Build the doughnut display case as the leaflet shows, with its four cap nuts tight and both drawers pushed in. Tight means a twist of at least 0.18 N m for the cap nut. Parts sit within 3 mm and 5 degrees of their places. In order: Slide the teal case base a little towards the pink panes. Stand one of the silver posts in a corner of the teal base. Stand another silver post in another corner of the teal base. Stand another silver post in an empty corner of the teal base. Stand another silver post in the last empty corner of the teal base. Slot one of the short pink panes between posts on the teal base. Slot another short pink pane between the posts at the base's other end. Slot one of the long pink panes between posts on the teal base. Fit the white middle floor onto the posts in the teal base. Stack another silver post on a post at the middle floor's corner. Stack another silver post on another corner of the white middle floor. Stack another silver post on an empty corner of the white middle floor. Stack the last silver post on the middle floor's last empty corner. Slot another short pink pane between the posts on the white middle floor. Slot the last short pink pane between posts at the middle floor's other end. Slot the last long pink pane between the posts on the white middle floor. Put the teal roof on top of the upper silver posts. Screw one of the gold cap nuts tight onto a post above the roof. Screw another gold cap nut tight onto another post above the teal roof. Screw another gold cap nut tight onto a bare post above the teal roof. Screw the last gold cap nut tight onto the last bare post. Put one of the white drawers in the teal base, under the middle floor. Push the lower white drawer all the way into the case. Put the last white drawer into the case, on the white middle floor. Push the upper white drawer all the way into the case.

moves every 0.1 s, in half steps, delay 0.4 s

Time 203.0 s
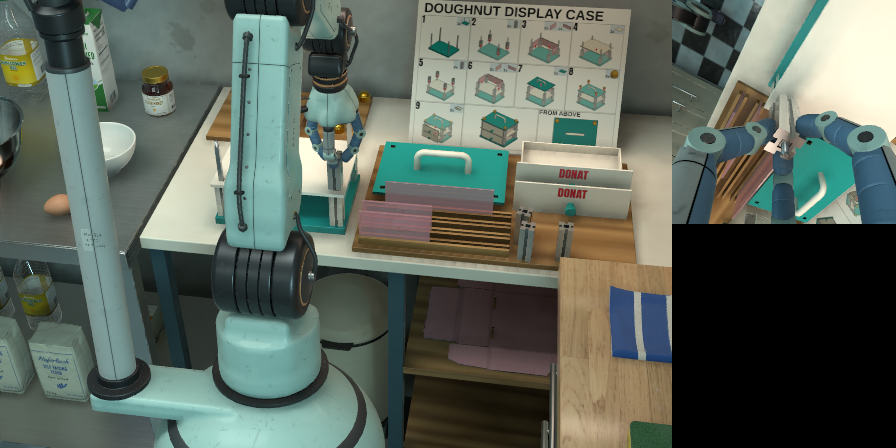C538 R490735597502600504515496599018t500487645i517510646m484508646e474621525

R500504500t500504498i472494484m530494483
hold
hold
Rt500503499i480492489m522492488
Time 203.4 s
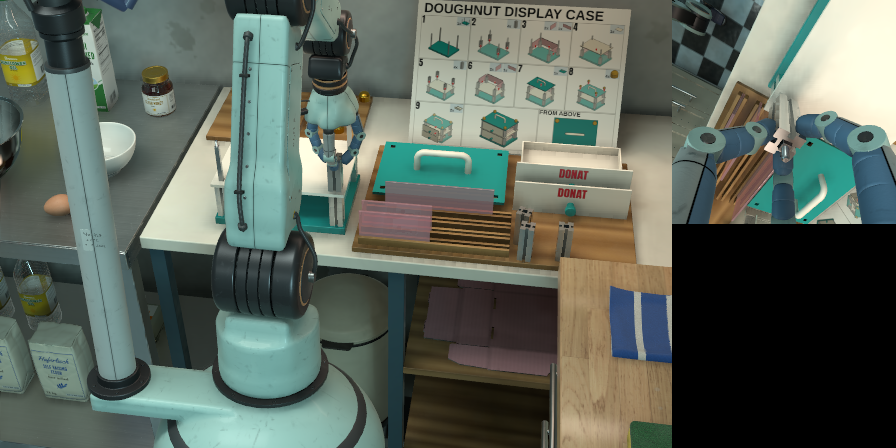C538 R490736597502600504515496599018t500487645i517510646m484508646e474622526

Rt500501500i492498497m508498497
Rt500499500i501501500m499501500
Rt500497500i502502500m498502500
Rt500495500i504503500m496503500
Rt500484501i510507501m491507500
Rt500481501
Rt500484501i503502500m495504500
Rt500497501m499501500
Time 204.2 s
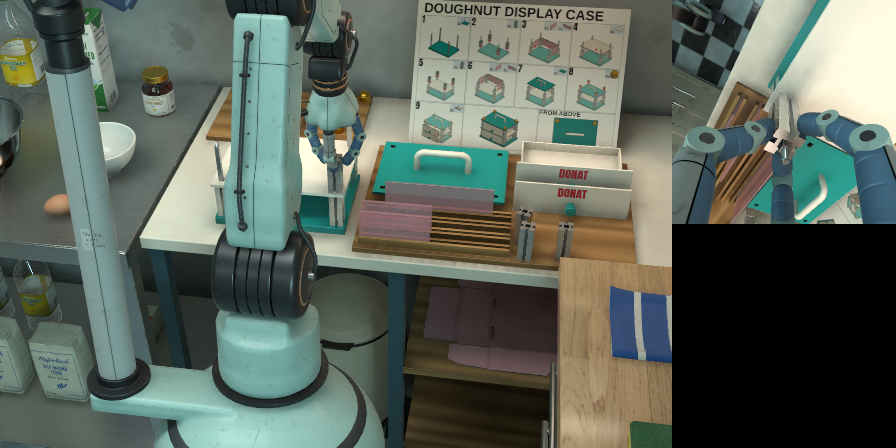C538 R490736597502600504515496599023t500485645i520511646m481509647e474622526

Rt500502501i498499500
Rt500504500
hold
hold
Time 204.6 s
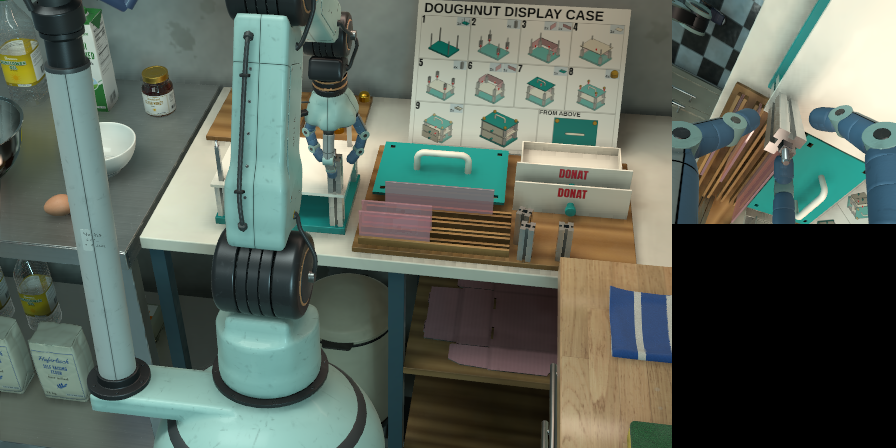C538 R490736596502600504515496599048t500466646i527516646m474515647e474622526

hold
R500482500
R500460500
R506442498
R518438495
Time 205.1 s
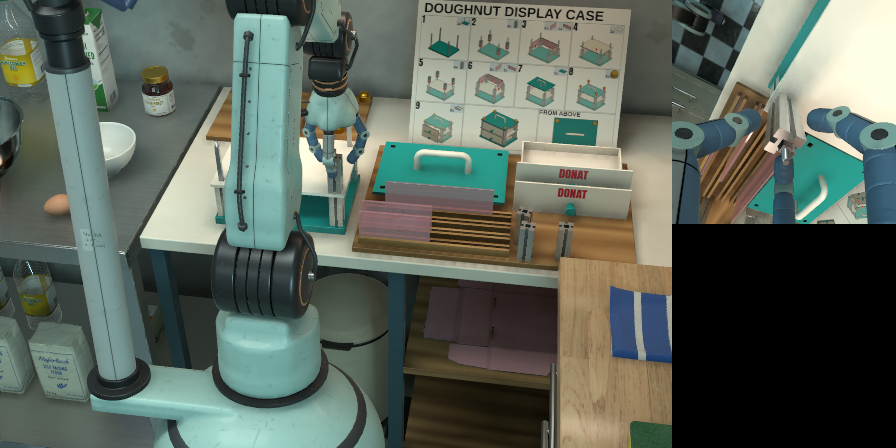C538 R490736597502600504515496599044t500470646i526515647m474515647e474622526

R540458491
R561484484498502502500
R575502481
R585512476
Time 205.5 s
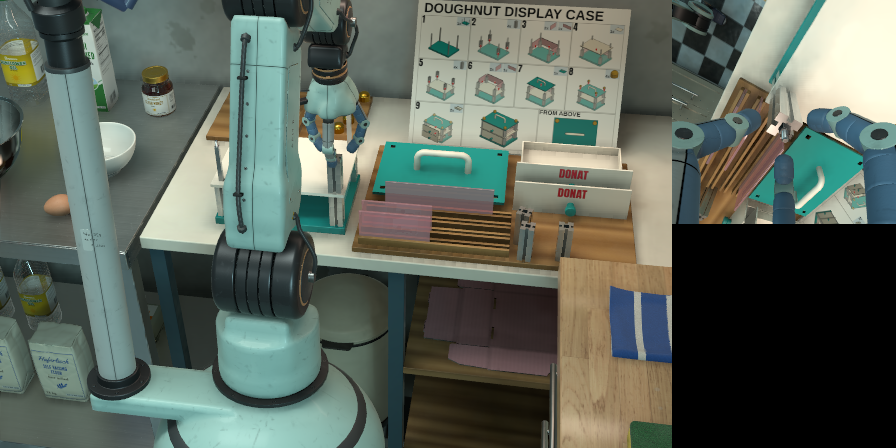C538 R491727596502600504515496599044t500470646i526515647m474515647e473619520

R585518476
R587518476498500498500i499499500m502499500
R585518476m501500500
R587518476498502498500
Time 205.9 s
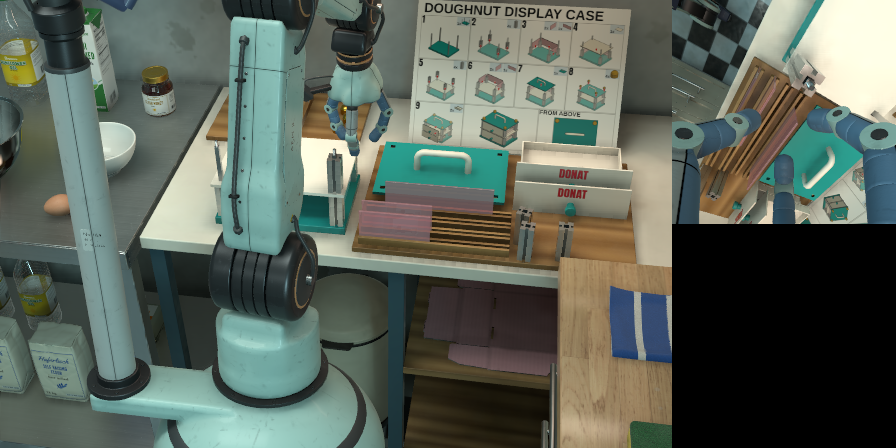C538 R504724593500600503516497599044t500470646i526515647m474515647e476620520

R587518476
R587516476i499500500m501499500
R585516476t500501500i500501500m500499500
R585518476498502500500i501500500
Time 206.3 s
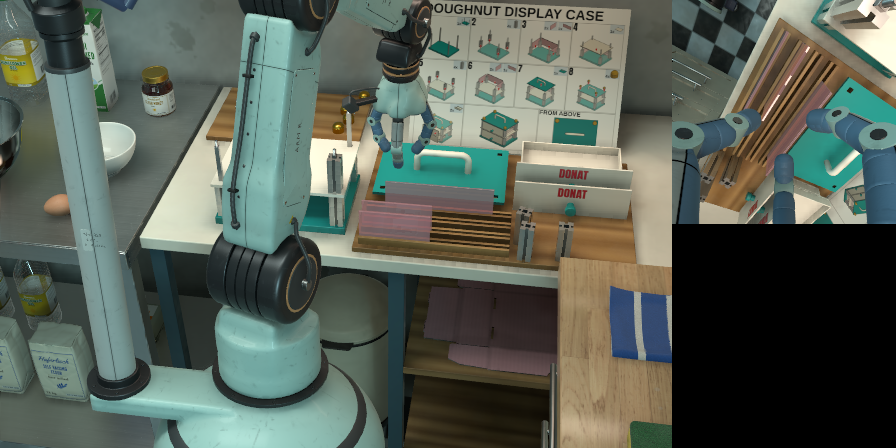C538 R523727587500600502516498599042t500470646i525514647m475515647e483622523

R587518476i501500500
R589518478
R587516476
R587516476i499499500m502500500
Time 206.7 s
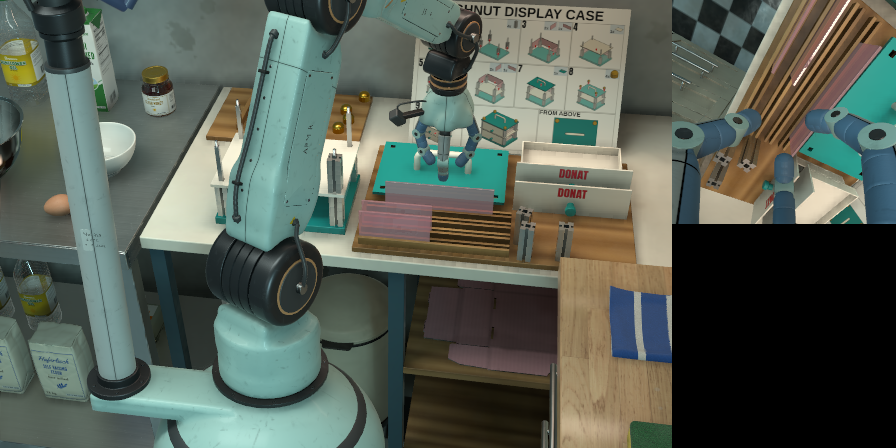C538 R541731582500600502517498598041t500471646i525515647m475514647e492625527

R585516476t500501500i499500500m501500500
R585518476
R585518476498502500500m499500500
R583520477
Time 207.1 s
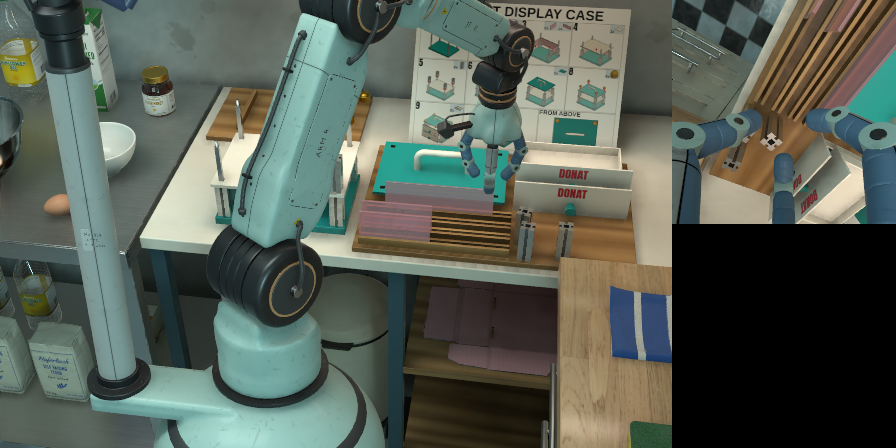C538 R560735577499600501518499598041t500471646i525514647m475514647e503631529

R569532481
R551544487
R528556492
R512560497
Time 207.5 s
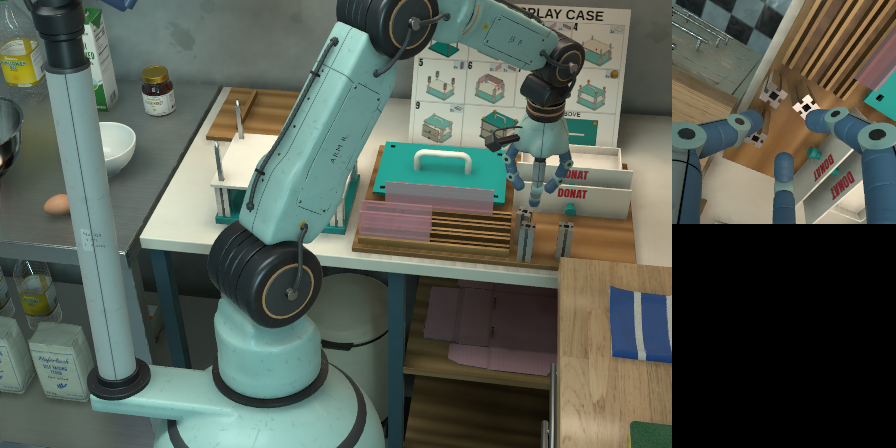C538 R579739572499600500519500598040t500472646i525514647m476514647e515638531

R502550500
R500536500
R498520498
hold
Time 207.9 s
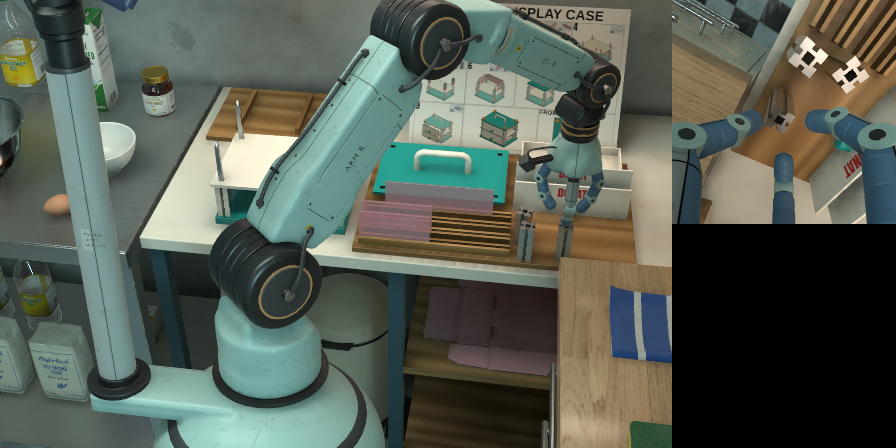C538 R588749569499600500519500598040t500472646i525514647m475514647e523645533

hold
Rt500505500i495497500m505497500
Rt500511500i490494500m511494500
Rt500512500i490494500m511494500
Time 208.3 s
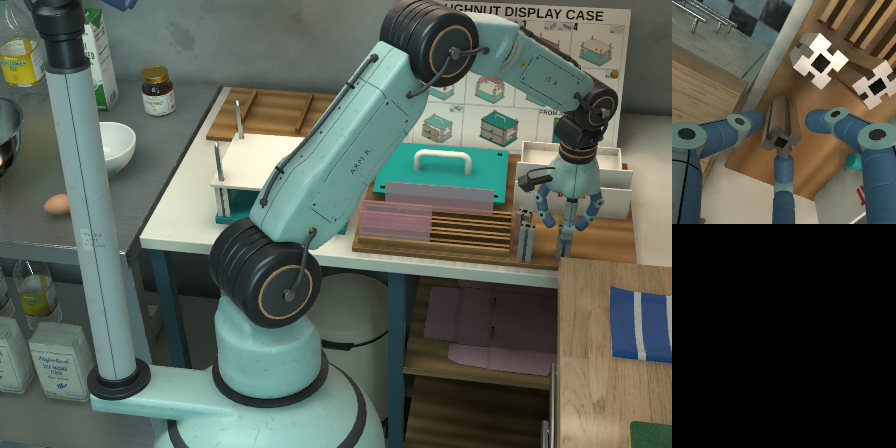C538 R588756569499600500519500598040t500472646i525514647m475514647e524647533

Rt500502500i497498499m503498499
Rt500506496i490494494m510494494
Rt500513492i481489488m520489487
Rt500518490i477487485m524487485
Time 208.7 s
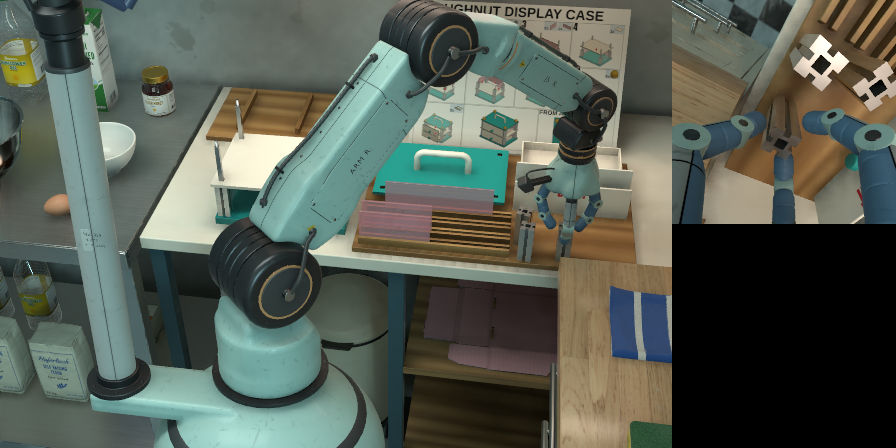C538 R588755569499600500519500598027t500479647i519511647m481511647e524647533

Rt500514493i480491489m520490488
Rt500507497i484496493m517493491
hold
Ri483496492m518493491
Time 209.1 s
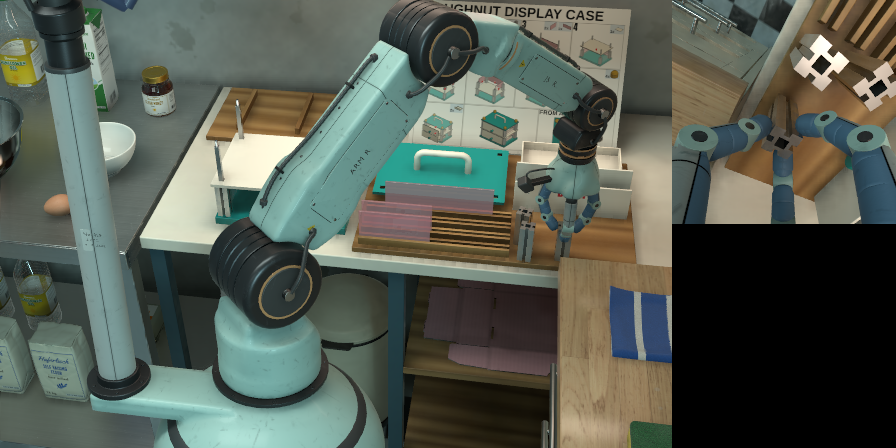C538 R588755569499600500519500598020t500483644i517507645m483508646e524647533

Rt500508497i482496492
Rt500508496i481496491m519493490
R500496502t500509496m520493490
R500482502i480495490m520493489
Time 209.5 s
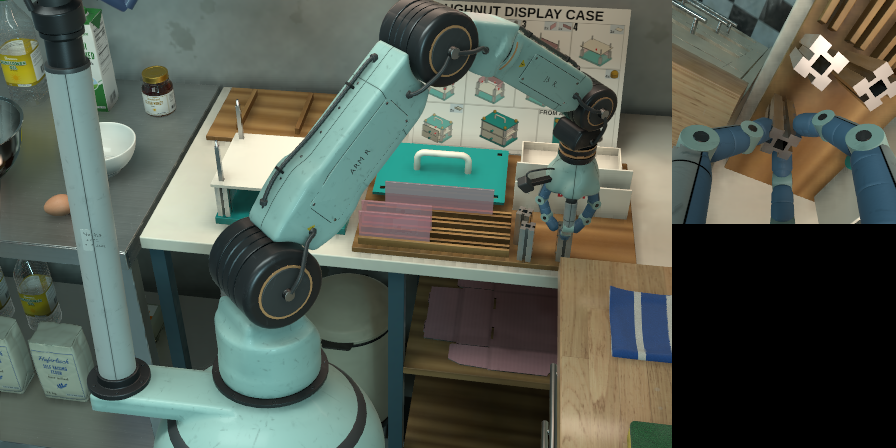C538 R588755569499600500519500598020t500484644i517507645m483508645e524647533

R500464500i479494490m521492489
R500442500i479494489m522492488
R498426500t500510495i478494488m523492487
R498418502t500512494i476493487m525491486
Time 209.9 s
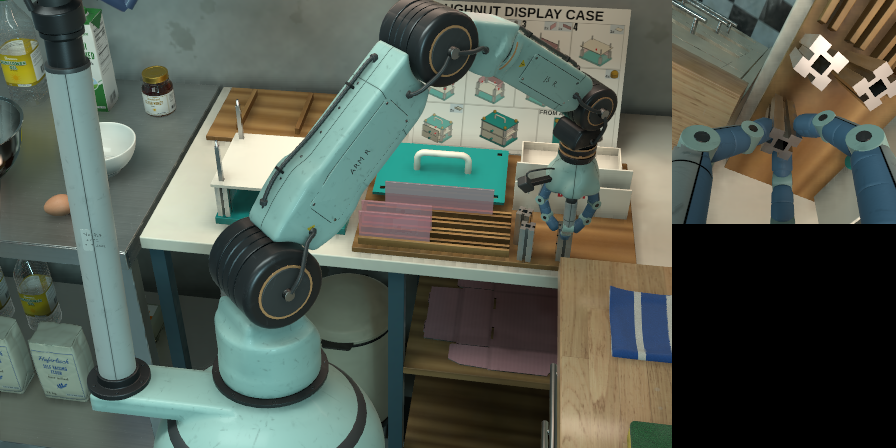C538 R588755569499600500519500598019t500484644i517508645m483508646e523646533

R494422504t500511494
R481436511i475493486
R467448522m525491485
R452464533
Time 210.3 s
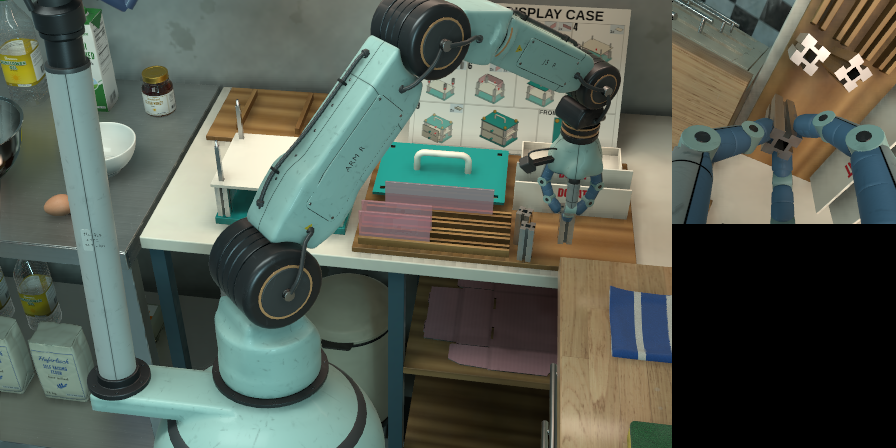C538 R588741569500600500519500598019t500485644i517508645m483508646e519641530

R442476540500502500500
R435482542
R431484545t500509496
R431484545
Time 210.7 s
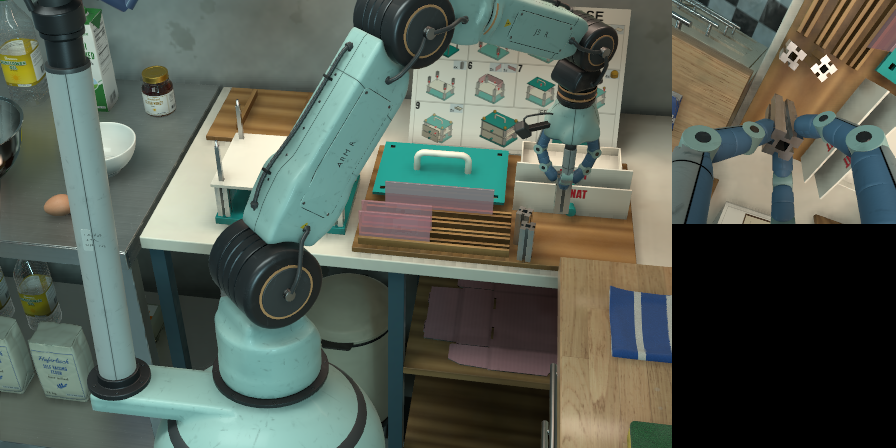C538 R583728573500600500519500598019t500486644i516509645m483508646e512636530

R433484545
R435484544502502502500i474493485m526492485
R433484547
R433484547
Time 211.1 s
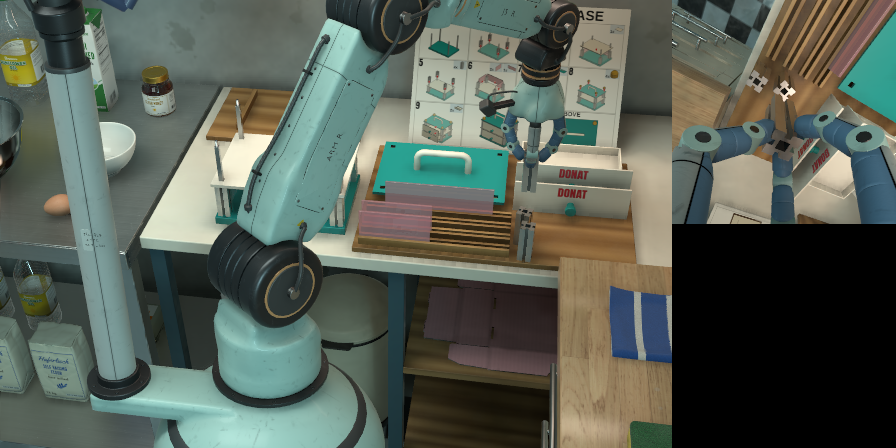C538 R569724582500600500520500598019t500486644i516509645m483508646e504632531

R433484547500500502500
R433484545
R433484545
R433484547502502502500t500508496m526493486
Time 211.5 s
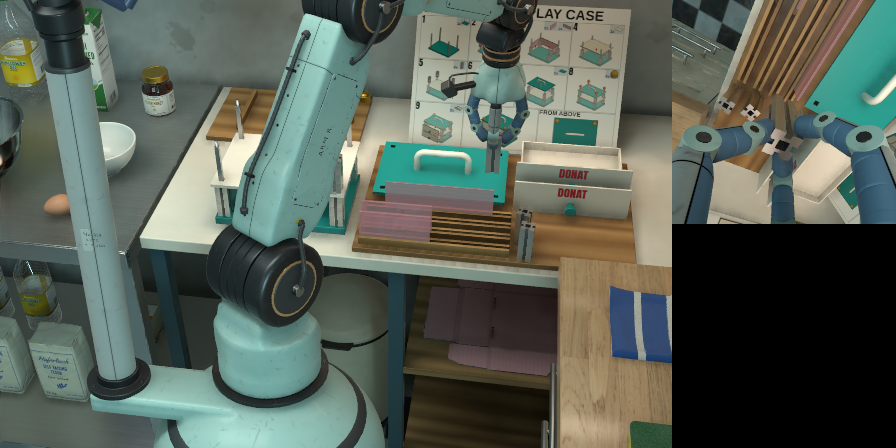C538 R554721592500600501520499598019t500486644i516509645m483509646e497630532

R433484547
R433484547
R433484545
R433486545
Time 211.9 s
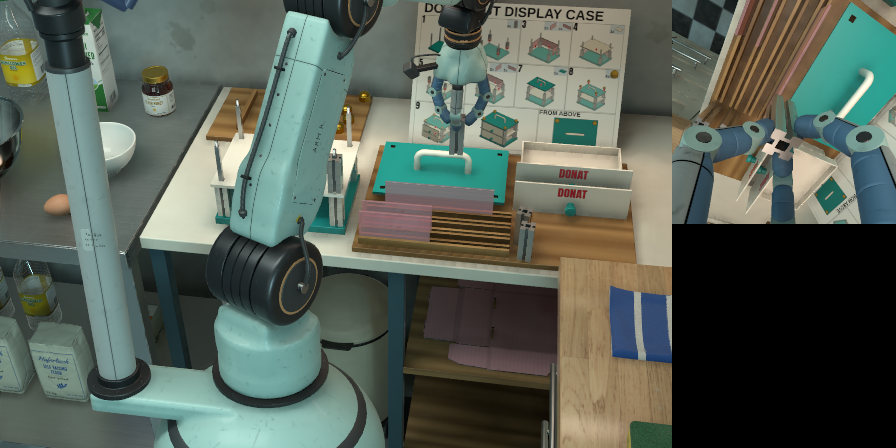C538 R540718602499600501521499598019t500486644i516509645m483509646e491629534

R433484543t500507497i473494485m526493485
R435484542
R435486544502502500500
R433490549
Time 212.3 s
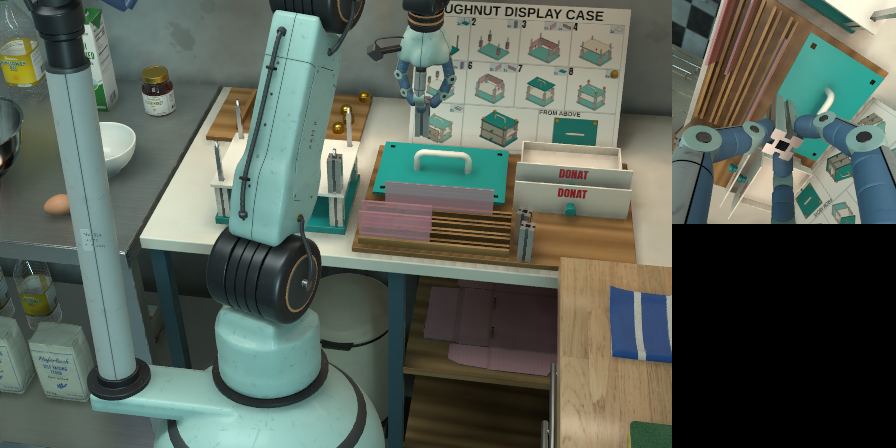C538 R525714612499600501522499598019t500486644i516509645m483509646e486629537

R435494550
R441500546
R451504541502502502500
R464506530t500506497m527494485
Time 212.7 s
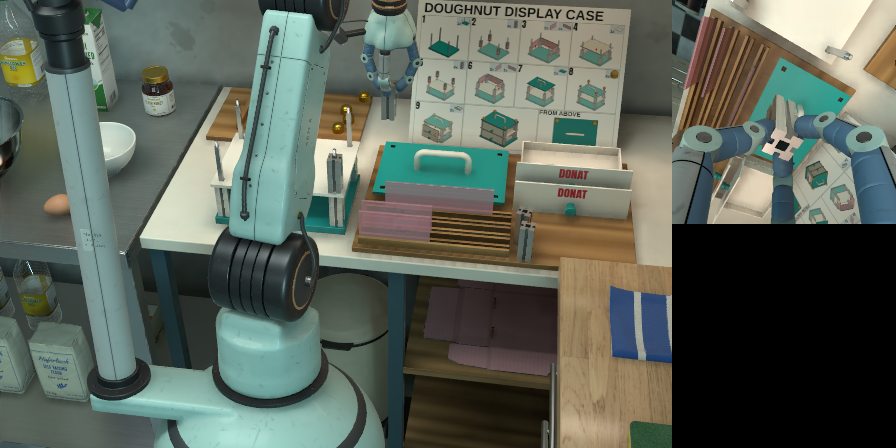C538 R511711621500600502522498597019t500486644i516509645m483509646e482630541

R475504522
R487502511
Ri474495486
hold
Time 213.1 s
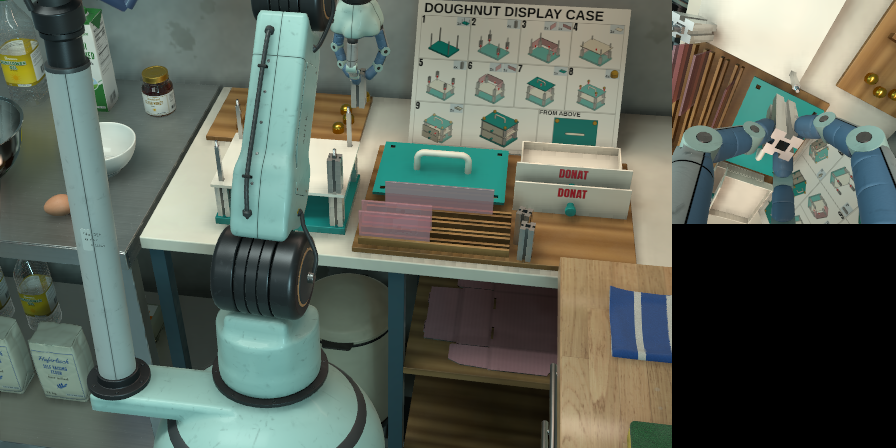C538 R499711631499600502523498597019t500486644i516509645m483509646e479634546

hold
R498500498500496500500t500505498m528494485
R496504496502494500500
hold
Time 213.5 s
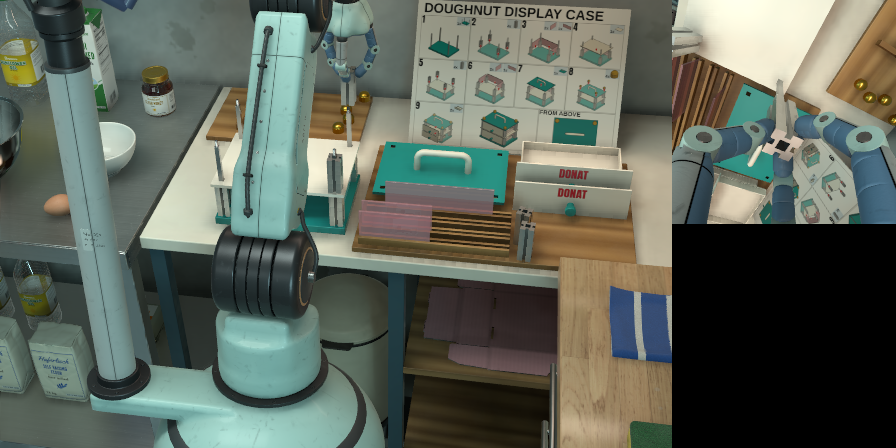C538 R496712633499600503523498597019t500486644i516509645m483509646e479635547

hold
hold
hold
R498500500498500498500
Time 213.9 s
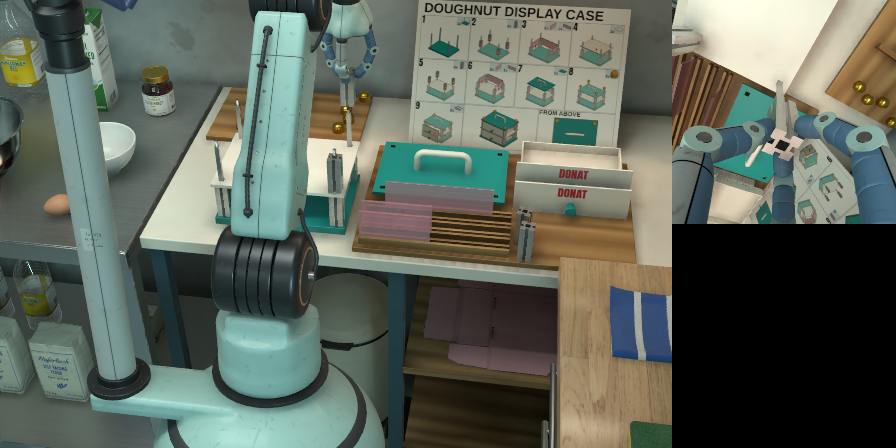C538 R496712632499600504521497598019t500485644i516509645m483509646e479634547

R498502500
R500504500
R500508500
R500508500t500504498m528495484
R500508500
R500508500
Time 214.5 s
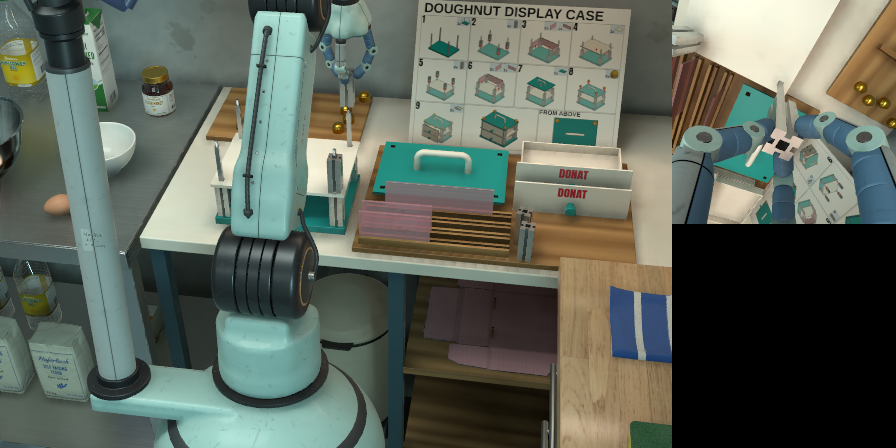C538 R496713633500600503521497598019t500485644i516509645m483509646e479634547

R500510500
R500510500
R500508500
R500508500
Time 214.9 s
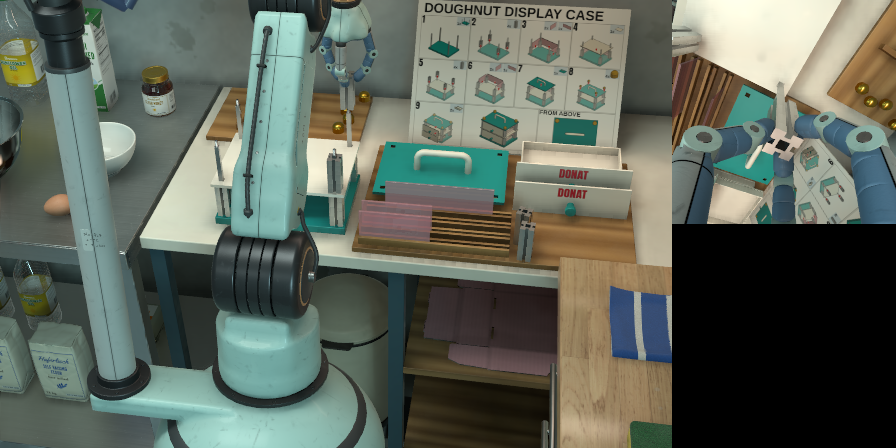C538 R496715632500600503521497598019t500485644i516509645m483509646e479635547

R500508500
R500508500
R500508500
R500506500
